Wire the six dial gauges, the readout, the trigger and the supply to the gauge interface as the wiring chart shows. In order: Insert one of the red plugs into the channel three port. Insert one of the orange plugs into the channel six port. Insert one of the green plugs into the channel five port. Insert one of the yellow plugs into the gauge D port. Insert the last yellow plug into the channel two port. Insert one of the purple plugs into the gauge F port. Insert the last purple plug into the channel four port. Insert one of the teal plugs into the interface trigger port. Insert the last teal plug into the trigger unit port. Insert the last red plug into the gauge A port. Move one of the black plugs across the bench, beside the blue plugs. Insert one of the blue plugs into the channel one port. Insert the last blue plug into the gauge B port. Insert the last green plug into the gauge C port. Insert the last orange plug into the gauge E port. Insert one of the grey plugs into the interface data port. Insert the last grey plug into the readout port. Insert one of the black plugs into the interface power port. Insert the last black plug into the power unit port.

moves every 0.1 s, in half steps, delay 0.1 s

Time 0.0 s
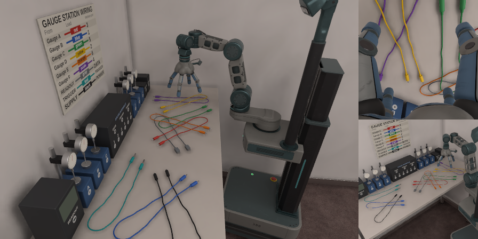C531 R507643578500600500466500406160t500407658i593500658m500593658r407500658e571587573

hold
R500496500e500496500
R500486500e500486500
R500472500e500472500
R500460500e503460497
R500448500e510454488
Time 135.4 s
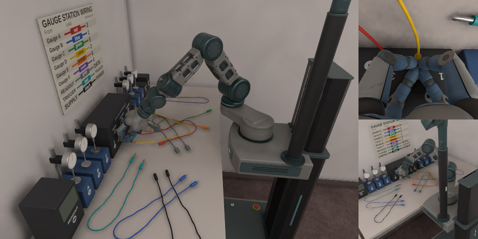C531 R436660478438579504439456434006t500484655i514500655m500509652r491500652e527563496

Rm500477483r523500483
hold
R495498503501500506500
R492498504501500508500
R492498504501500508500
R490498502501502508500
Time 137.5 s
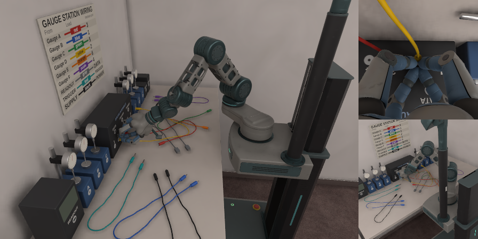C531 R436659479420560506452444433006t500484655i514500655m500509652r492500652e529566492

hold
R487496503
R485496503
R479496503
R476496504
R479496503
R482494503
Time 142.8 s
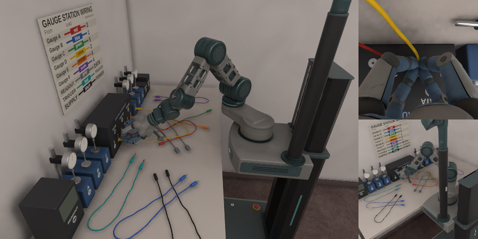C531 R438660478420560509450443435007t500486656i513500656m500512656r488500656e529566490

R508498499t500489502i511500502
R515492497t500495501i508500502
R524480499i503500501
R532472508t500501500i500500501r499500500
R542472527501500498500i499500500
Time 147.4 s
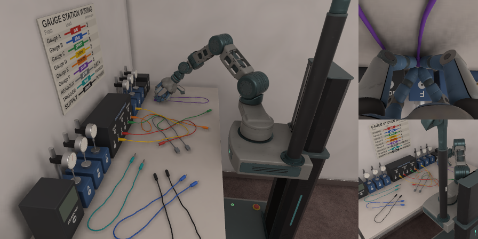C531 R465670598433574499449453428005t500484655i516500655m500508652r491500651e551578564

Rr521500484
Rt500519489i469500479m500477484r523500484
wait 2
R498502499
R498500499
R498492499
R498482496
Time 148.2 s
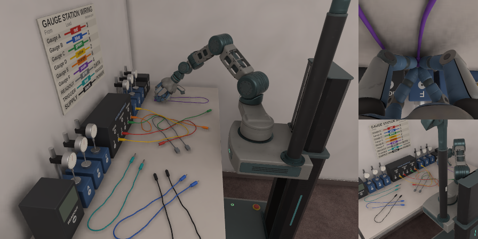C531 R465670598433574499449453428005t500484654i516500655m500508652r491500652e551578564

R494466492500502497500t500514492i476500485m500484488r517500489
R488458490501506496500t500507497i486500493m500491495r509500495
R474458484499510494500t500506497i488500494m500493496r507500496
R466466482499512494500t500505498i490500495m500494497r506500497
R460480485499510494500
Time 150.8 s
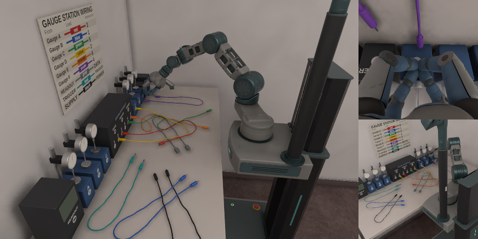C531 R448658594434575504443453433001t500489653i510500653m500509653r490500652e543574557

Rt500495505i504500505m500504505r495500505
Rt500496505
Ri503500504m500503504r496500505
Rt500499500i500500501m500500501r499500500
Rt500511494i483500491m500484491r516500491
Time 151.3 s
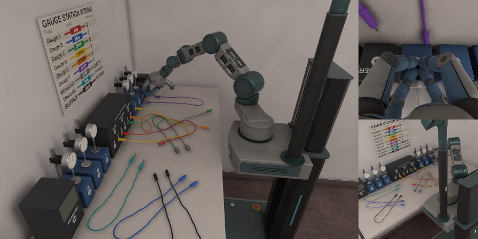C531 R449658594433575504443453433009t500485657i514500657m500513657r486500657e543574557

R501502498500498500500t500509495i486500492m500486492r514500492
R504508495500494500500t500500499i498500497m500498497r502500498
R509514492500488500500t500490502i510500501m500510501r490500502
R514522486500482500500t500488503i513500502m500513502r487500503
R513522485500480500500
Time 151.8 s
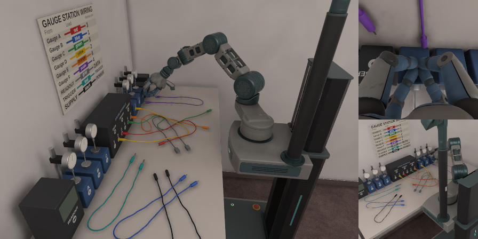C531 R450661592433575499448453429017t500481657i517500656m500517656r483500656e544576559

R509518486500484500500
R505510491500490500500t500499500
Rr499500500
hold
hold
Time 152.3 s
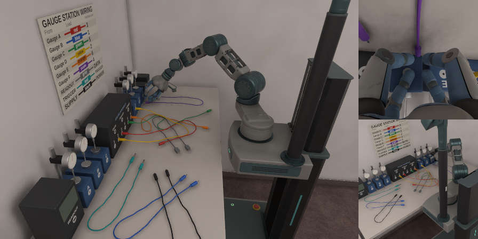C531 R452664590434575493454453425027t500477658i524500658m500523658r477500658e544578561

R500508500
R498518499
R497526500502500501500
R497526500
R500520500
R500512500t500499500
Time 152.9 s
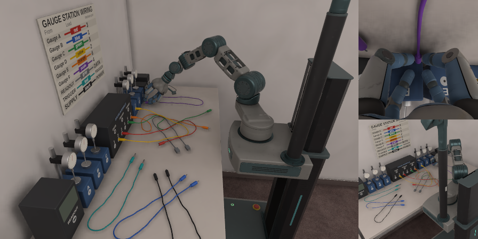C531 R451668590433574494454453424027t500477657i523500657m500523658r477500658e543580562

hold
R501510498498498499500t500497501i503500501
hold
Ri504500502
R500510497t500503502i497500502m500493500r506500500
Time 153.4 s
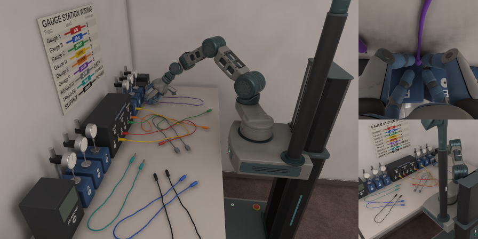C531 R451669590433574493455453424026t500479657i521500656m500523658r477500658e543581562

Rt500502501i499500500m500496499r503500499
Rt500504498i492500497m500489496r510500496
Rt500507495i487500493m500486492r515500492
Rt500508495i485500492m500485492r516500492
Rt500509496i485500493m500489494
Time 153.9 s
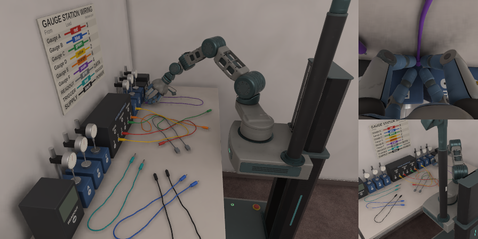C531 R451670590433574493455453424009t500482655i517500656m500511653r488500653e542581562

Ri486500493
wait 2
R501502498
R501498498
R504492498500504500500
R507484498499506502500t500506497i489500495m500495498r505500498
R510476500500510503500t500503499i494500498m500501501r500500501
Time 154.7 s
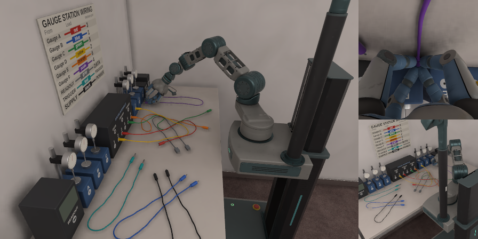C531 R452669590433574494454453425008t500483656i517500656m500510653r490500653e543580562

R510472503500516503500t500502499i496500498m500502501r498500501
R508470509500520503500
R506470515500518503500
R502478517500516503500t500503499
R500484513500512503500
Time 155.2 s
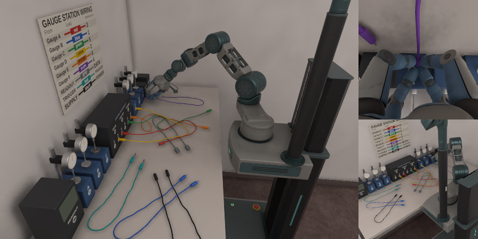C531 R454661592431572504445451432011t500482656i518500656m500512654r487500654e547573557

R499492504
hold
hold
R494498501500500497500
R490496502499500492500
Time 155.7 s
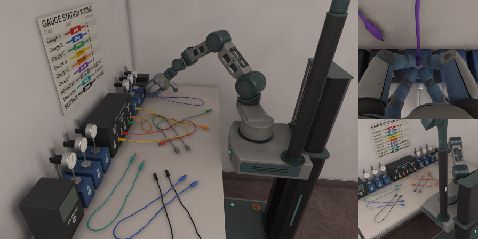C531 R454660594431572507443451435012t500481656i518500656m500512654r487500654e547572557

R487498503
R487500503
R489500501
R492500501
R494500501
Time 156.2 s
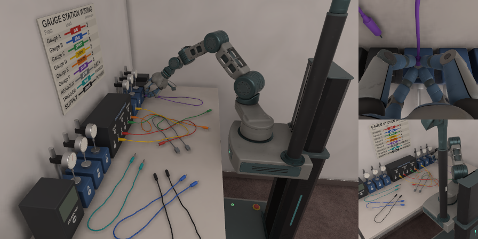C531 R451659594433574506441453435012t500481656i518500656m500512654r487500654e544573556

R497500500500500500500
R497500500i494500497m500499499r501500499
Rt500505498i492500497m500497499r503500499
Rt500508496i488500494m500493496r507500496
R500498500501500508500t500514492i478500487m500484490r516500490
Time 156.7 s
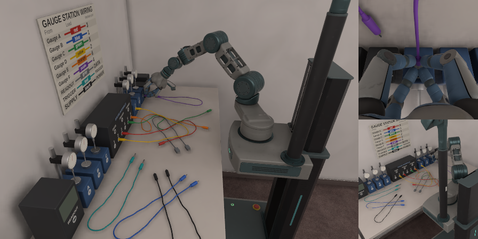C531 R451660594434574506441453435010t500482656i518500656m500511654r488500654e544573556

R497498500501500514500t500520488i469500480m500476483r524500483
R497500500503500518500t500521488i468500478m500475482r525500482
R493500499503498518500t500513493i477500486m500483489r518500489
R488500498500500513500m500483488
R481498497t500516491i473500482m500479485r521500485
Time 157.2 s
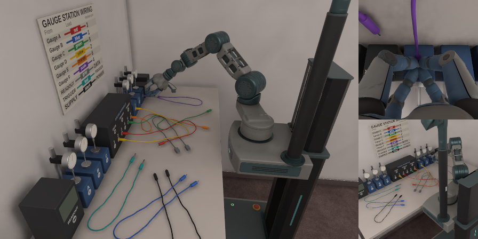C531 R450659595425565507447447434001t500488653i511500653m500509652r491500652e546575558

R481502497500500500500t500515491i475500481m500475482r525500482
R487500500e494510501
R490502500t500495505i504500505m500505505r495500505
R490502500
R488502498t500497504i503500504m500504505
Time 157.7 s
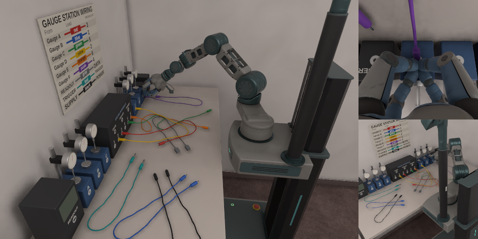C531 R447659594424565507448446434001t500489653i511500654m500509653r491500653e545576558

Rt500499500i498500499m500502501r498500501
Rt500511494i482500489m500487493r513500493
Rt500520488i469500479m500476483r524500483
Rt500521487i468500477m500473480r527500480
R497502500500500500500t500513492i478500485m500481487r519500487
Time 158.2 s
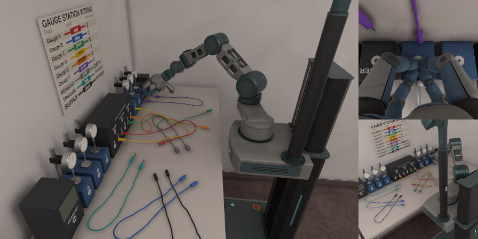C531 R447659594424565507447446434000t500490655i510500655m500509654r491500654e545576558

Rt500506497i487500492m500490494r510500494
Rt500501500i496500498m500499499r501500499
Rt500497502i501500501m500504502r496500502
R497500500t500497501i501500500
hold
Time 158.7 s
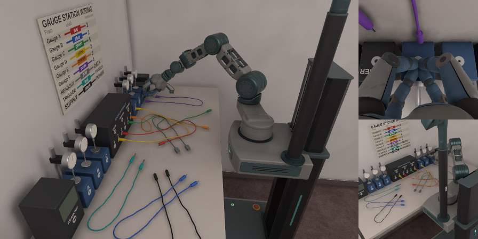C531 R447659594424565507447446434003t500488656i512500656m500510654r490500654e545576558

Rt500497501i503500501m500509503r491500503
Rt500506497i491500495m500498497r502500497
Rt500515491i477500485m500484488r516500488
Rt500515491i477500484m500483488r517500488
Rt500504497i491500493m500494496r506500496
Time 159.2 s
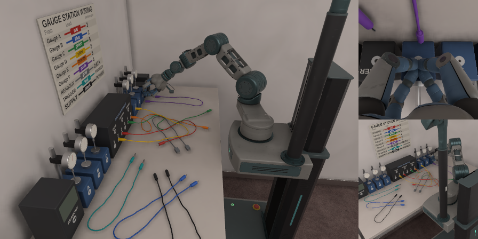C531 R447659594424565507447446434001t500490654i509500654m500510652r490500652e545576558

Rt500491502i508500501m500510503r490500503
Rt500485503i516500503m500517505r483500505
Rt500487503m500517505r483500505
Rt500493502i510500503m500515506r485500506
Rm500513506
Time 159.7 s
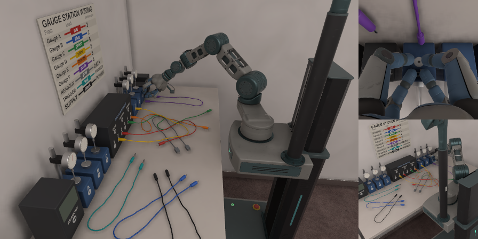C531 R448660595425565507447446435023t500476657i523500657m500518653r482500653e545576558

R490498497i501500501m500512506r488500506
R493496496m500513506r488500506
R495492496t500501500i499500500m500513506r487500506
R501484496m500513506r487500506
R512474495m500513505
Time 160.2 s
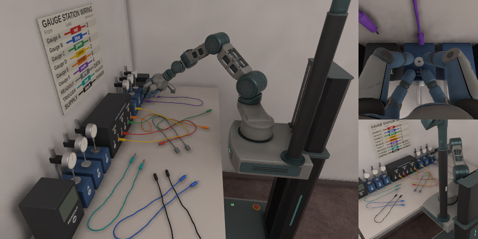C531 R449659595425565508447446435027t500476658i525500658m500522657r478500657e546575558

R525468492
R535470492m500507502
R537478497m500496499r504500499
R528488500m500492497r507500497
R516496500m500492497r507500497
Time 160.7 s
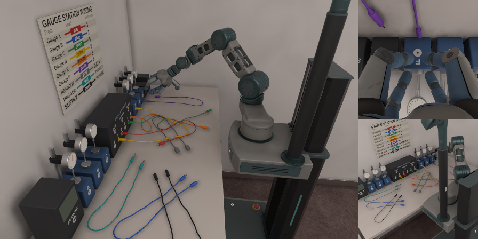C531 R457652593424565508447446434034t500476658i524500658m500529660r472500660e554569556

Rr505500498
Rm500497499
R500500500
hold
R497504500
R493514499500496500500
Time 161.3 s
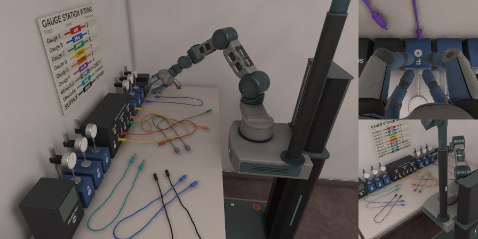C531 R458652593424565507447446434028t500476658i524500658m500524658r476500658e554569556

R486528499500492497500
R479542501501488496500
R473548501500488497500
R479540501500490497500
R487526500501492498500
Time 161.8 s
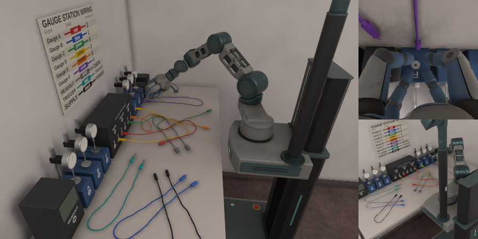C531 R453662593426567500452447430028t500476658i524500658m500524658r476500658e548577561

R496510499500496500500
hold
hold
R497508500
R497518500
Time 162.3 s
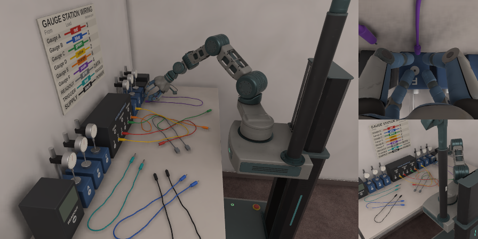C531 R452664593426567499454447429028t500476658i524500658m500524658r476500658e546579562

R496526502
R497528503502502501500
R499520502
R501512498
hold
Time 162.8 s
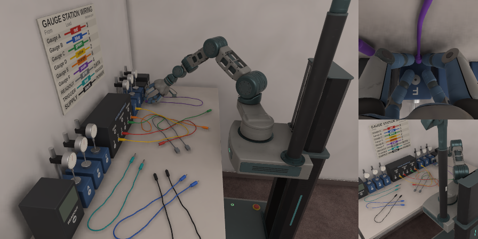C531 R451669593425566500454448429027t500478657i522500657m500524658r476500658e545581563

R501510498498500499500
Rt500497501i503500501
hold
Rt500503501i497500501m500493499r507500499
Rt500502500i499500500m500496498r504500498
Rt500504498i493500497m500490496r510500496
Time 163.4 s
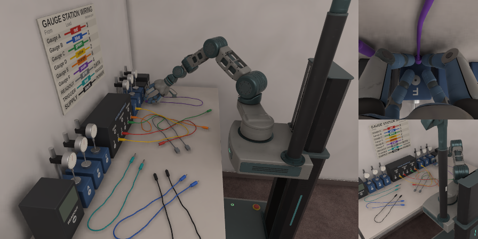C531 R451669593425566500454447429021t500480657i520500657m500521657r479500657e545582563

Rt500507496i488500494m500486493r514500493
Rt500508495i486500492m500486492r514500492
Rt500508496i486500493m500489494r511500494
Rm500493496r507500496
hold
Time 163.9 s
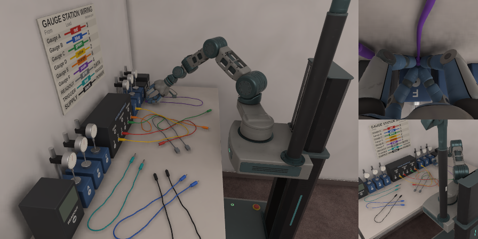C531 R451670593425567500453447429008t500482655i517500655m500510652r490500652e545582563

hold
R501500498
R503496500
R506490499t500506498i489500495m500496498r504500498
R507482501500504500500t500503499i495500498m500501501r499500501
R508476499500506503500t500502500i496500499m500503502r497500502
R510472498500508503500
R506472499502510501500
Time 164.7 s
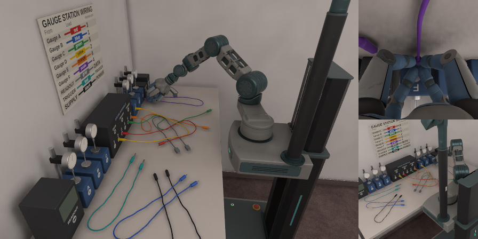C531 R453666593425566502452447430012t500481656i518500656m500512654r488500654e547577561

R502472501500512500500i494500498m500499500r501500500
R500478500500510500500
R500484500500506500500
hold
R499498502500502500500
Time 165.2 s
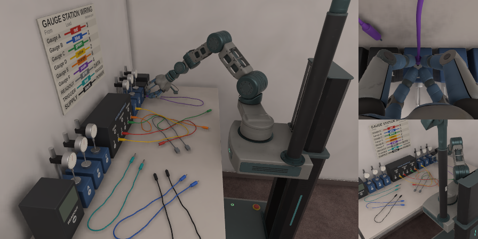C531 R454660594425566508447447434012t500481656i518500656m500513654r488500654e548573558

hold
hold
Rt500505498i493500496m500498499r502500499
Rt500506497i491500495m500496498r504500498
R498500499
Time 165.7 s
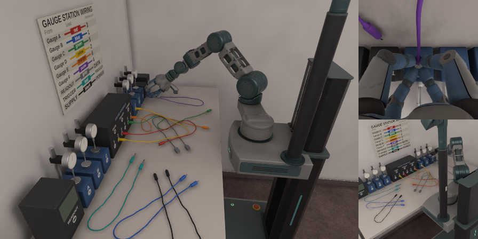C531 R453660594425566509446447435012t500481656i518500656m500512654r488500654e548573557

Rt500506497i491500496m500496498r504500498
hold
hold
R498498499500498500500
R496498499
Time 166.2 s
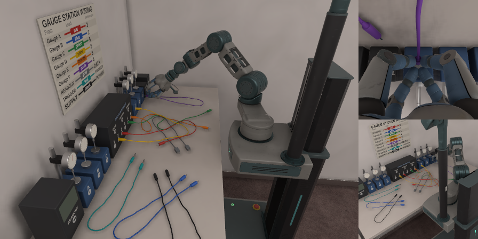C531 R453660594425566508446447434010t500482656i517500656m500511653r489500653e548573557

R493498499500498497500
R493500499
R492500501
R492500501
R492500501
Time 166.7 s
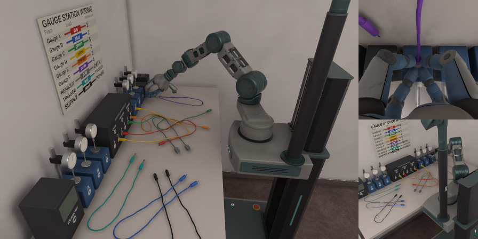C531 R451660594426567507446448434010t500482656i517500656m500511653r489500653e547574558

R492500501
hold
Rt500507498i489500495m500495498r505500498
Rt500509496i486500493m500493496r507500496
Rt500510495i484500491m500490494r510500494
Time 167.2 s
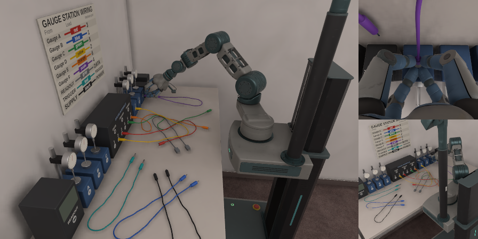C531 R451660594426567508446448434009t500482656i517500656m500511653r490500653e546574558

Rt500513493i480500489m500487492r513500492
R494500498t500514493i478500488m500485491r515500491
Rt500514492i477500487m500484490r516500490
R493502496
R490502497
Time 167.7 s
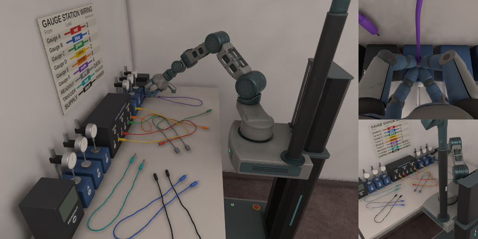C531 R450660594426567508446448434007t500483655i516500655m500509653r491500653e546574558

hold
hold
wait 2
R496500499
R493500499500500503500
R490500500501500506500
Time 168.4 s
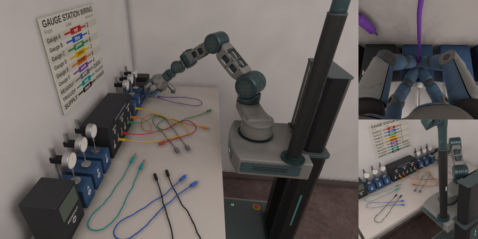C531 R449660594426567508446448434007t500483655i516500655m500509653r491500653e545574558

R490500500501498506500
R490498500501498506500
R490498500
hold
hold
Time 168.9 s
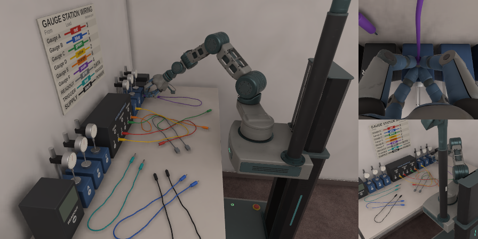C531 R449660594424564507448446434007t500483655i516500655m500509653r491500653e546575558

R487500500
R483500499502500504500
R481500497
R478500498
R476500498
R478500498
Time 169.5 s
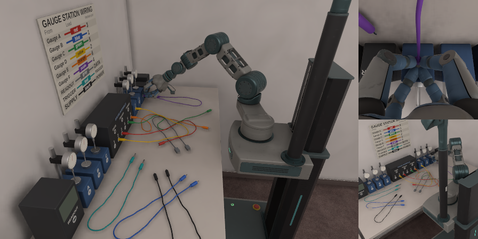C531 R448660594423564508448446434007t500483655i516500655m500509653r491500653e544576558

hold
R483500499
hold
hold
R481500497
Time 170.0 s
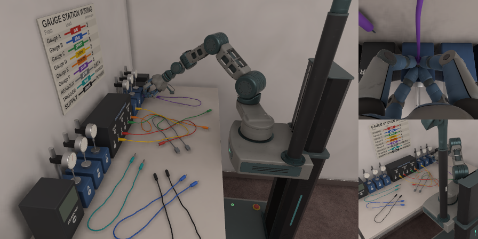C531 R448660594424564508448446434007t500483655i516500655m500509653r491500653e544576558

hold
R478500498
R477500496
hold
R483504496
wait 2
R487504497t500510495i483500490m500488492r512500492
R490502497t500502499i494500496m500499499r501500499
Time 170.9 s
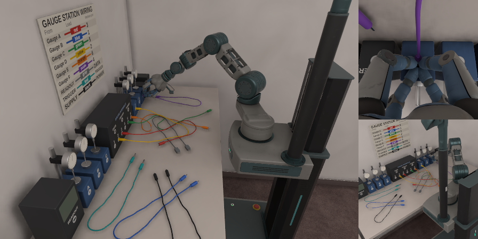C531 R447659594423564508448446434005t500485654i514500655m500509652r491500652e544576558

R494502498t500493502i507500501m500512503r488500503
R500498497t500490503i511500503m500516505r484500505
R506494499t500489504i513500504r485500505
R510490500t500491503i510500503m500515506r485500506e517498498
R518480500t500497501i504500501m500513505r486500505
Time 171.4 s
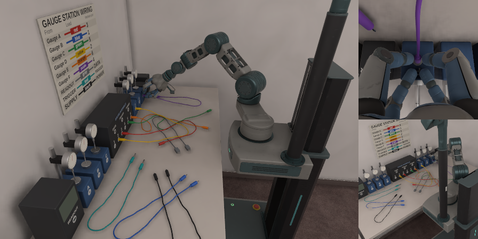C531 R449659594423563508449446434027t500473658i526500658m500520655r480500655e546575558

R533470501t500501500i501500500m500512504r487500504
R551470514t500502499i499500500m500505501r494500502
R565476531498498499500m500499499r501500499
R562498551497498495500m500496499r504500499
R546520564498496493500r504500499
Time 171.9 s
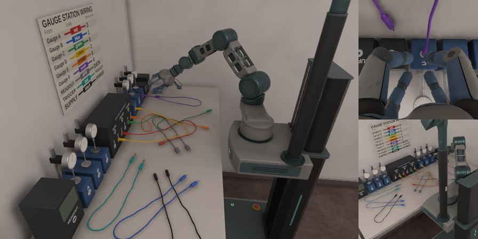C531 R460652598423564507449446433035t500474657i526500658m500529658r471500658e555571558

R524540559
R510546547500498497500
R502538525r501500500
R500522510
R499508502
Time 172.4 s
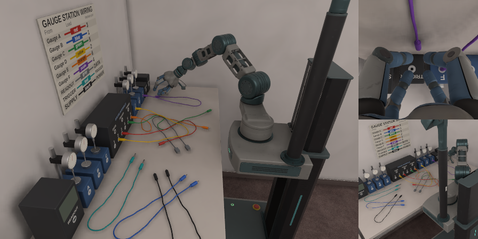C531 R465662610425566505448447433033t500474657i526500658m500526658r474500658e556579568

hold
R497500497
hold
R500500497
hold
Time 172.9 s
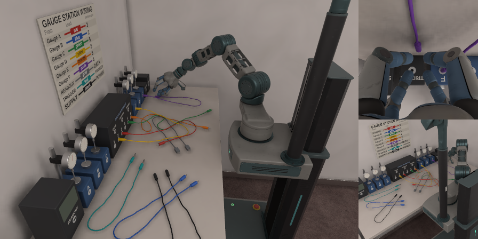C531 R465662610425566505448447433033t500474657i526500658m500526658r474500658e556579568

R502506501498498499500t500502499i496500498m500496498r504500498
R502516501498494499500t500507497i488500495m500488495r512500495
R500526500501492498500t500503499i495500498m500495498r505500498
R500532500501490498500t500507497i488500495m500488495r512500495
R500528500500492500500t500511495i483500491m500483491r517500491
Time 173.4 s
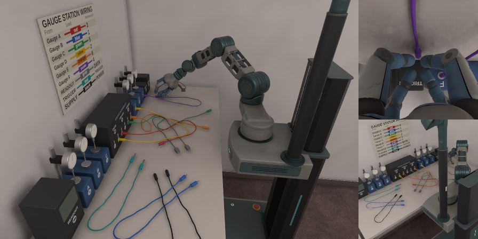C531 R465666610426567502451448431021t500479655i519500655m500519655r482500655e555582570

R502520501t500499501i501500501m500501501r499500501
Rt500493504i512500505m500511505r488500505
R502510501t500492505i514500507m500512506r487500506
R502508501t500493504i514500506
R500506500t500492503i510500504
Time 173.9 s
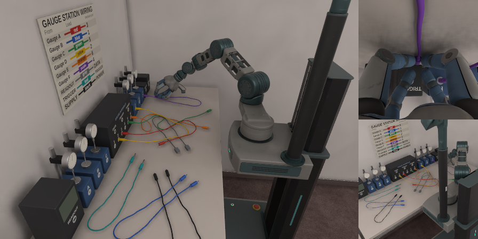C531 R465669610425567500453448429022t500480656i520500656m500521657r478500656e554585572

Rt500492503i510500504
Rt500497501i494500502m500490500r511500500
R501510498t500502500i496500499m500494498r506500498
Rt500508497i489500494m500487494r512500494
Rt500511495i485500490m500486491r513500491
